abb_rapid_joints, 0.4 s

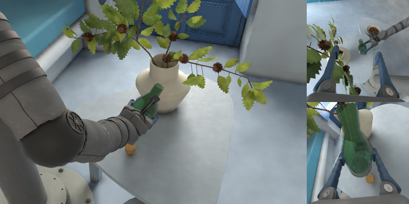R joints 22 47 -71 85 -21 10 -98, 474 -154 625, 51 69 -52, 58 -72 -38, 88. L joints 54 53 -61 124 -118 60 -24, 480 55 976, 25 -72 -65, -94 -33 0, 124. Camera 137 -844 1318, 37 67 -64, 89 -45 4
T_ROB_R: MoveAbsJ [21.7,47.2,-71.2,84.5,-20.6,9.9,-98.3], vmax, fine, tool0;
T_ROB_R: g_MoveTo 88.3;
T_ROB_L: MoveAbsJ [53.9,52.7,-60.8,124.1,-118.2,60.5,-24.3], vmax, fine, tool0;
T_ROB_L: g_MoveTo 124.0;

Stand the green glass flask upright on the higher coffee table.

T_ROB_R: MoveAbsJ [-3.1,36.3,-34.5,75.2,-24.4,18.8,-129.3], vmax, fine, tool0;
T_ROB_R: g_MoveTo 78.9;
T_ROB_L: MoveAbsJ [54.0,52.6,-60.8,124.1,-118.3,60.6,-24.3], vmax, fine, tool0;
